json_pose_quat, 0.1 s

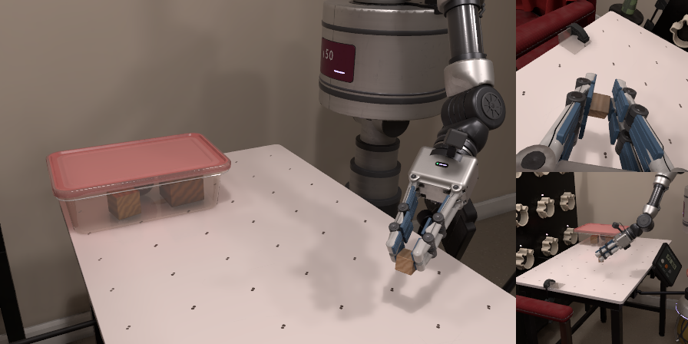R 442 613 875, 74 37 -56, 44 -90 0, 24. Camera 911 1078 1261, -41 -82 -40, -90 44 0
{"arm": {"position": [0.442, 0.613, 0.875], "rotation": [0.107, -0.861, -0.200, -0.455], "gripper": 0.024}}

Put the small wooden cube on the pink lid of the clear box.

{"arm": {"position": [0.449, 0.596, 0.889], "gripper": 0.014}}
